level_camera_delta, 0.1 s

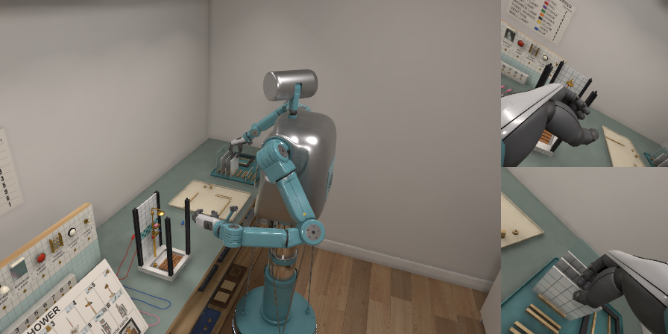R -40 992 2083, -7 100 3, -94 -8 33, 12, tips 15 33 125, 21 60 125, 4 60 125. L -127 844 1225, -4 26 97, 100 0 4, 31, tips 15 -23 125, 21 -70 125, 4 -70 125. Base. Camera 1125, 3 46 89, 100 -6 0

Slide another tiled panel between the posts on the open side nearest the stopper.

R500505500500500500501t500500500i500500500m500500500 L500500500500500500499t500500500m500500500
